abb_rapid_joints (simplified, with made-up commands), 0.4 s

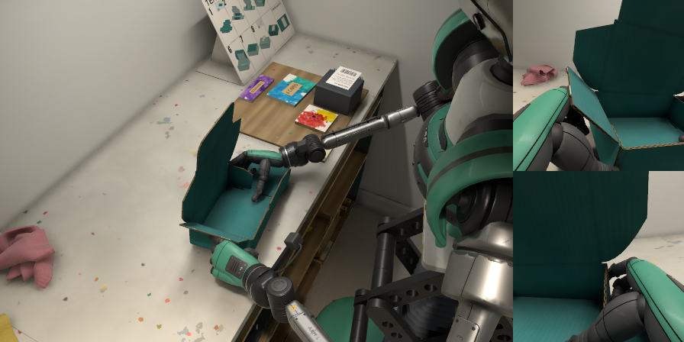R joints 3 36 -33 91 37 2 47, 493 -122 25, 38 74 -55, 92 -24 31, 67, tips 30 -11 122, 17 100 125, 7 44 74, -10 40 66, -21 39 59. L joints 11 57 -50 111 -42 -10 136, 433 97 76, 24 -73 -64, -95 -4 -31, 55, tips 14 1 124, 17 -94 126, 7 -44 74, -10 -40 66, -21 -39 59. Torso joints 333. Base. Camera 230 690 906, 18 -69 -70, -96 -28 2
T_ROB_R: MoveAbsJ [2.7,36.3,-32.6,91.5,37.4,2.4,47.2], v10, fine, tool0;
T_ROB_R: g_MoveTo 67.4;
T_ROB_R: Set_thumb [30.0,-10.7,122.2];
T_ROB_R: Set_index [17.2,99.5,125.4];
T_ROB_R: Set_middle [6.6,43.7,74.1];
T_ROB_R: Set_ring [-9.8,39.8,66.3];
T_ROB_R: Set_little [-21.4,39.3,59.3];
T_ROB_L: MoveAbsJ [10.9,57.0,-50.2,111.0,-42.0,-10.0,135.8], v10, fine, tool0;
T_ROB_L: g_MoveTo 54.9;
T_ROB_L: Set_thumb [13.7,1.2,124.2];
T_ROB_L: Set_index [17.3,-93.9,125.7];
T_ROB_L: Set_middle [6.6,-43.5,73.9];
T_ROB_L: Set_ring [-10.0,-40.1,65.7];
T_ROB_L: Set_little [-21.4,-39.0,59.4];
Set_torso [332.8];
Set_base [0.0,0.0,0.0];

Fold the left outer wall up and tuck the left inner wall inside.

T_ROB_R: MoveAbsJ [2.4,34.9,-32.6,90.3,35.7,3.7,45.3], v20, fine, tool0;
T_ROB_R: g_MoveTo 52.5;
T_ROB_R: Set_thumb [13.5,-8.4,122.4];
T_ROB_R: Set_index [18.8,91.7,127.3];
T_ROB_R: Set_middle [5.5,43.7,74.1];
T_ROB_R: Set_ring [-9.8,39.8,66.4];
T_ROB_R: Set_little [-21.0,39.3,58.9];
T_ROB_L: MoveAbsJ [12.7,57.3,-51.9,111.2,-41.2,-10.9,134.8], v20, fine, tool0;
T_ROB_L: g_MoveTo 39.9;
T_ROB_L: Set_thumb [14.8,-2.5,124.8];
T_ROB_L: Set_index [15.4,-92.0,125.9];
T_ROB_L: Set_middle [6.6,-43.5,71.4];
T_ROB_L: Set_ring [-10.0,-40.6,63.3];
T_ROB_L: Set_little [-21.4,-39.0,57.4];
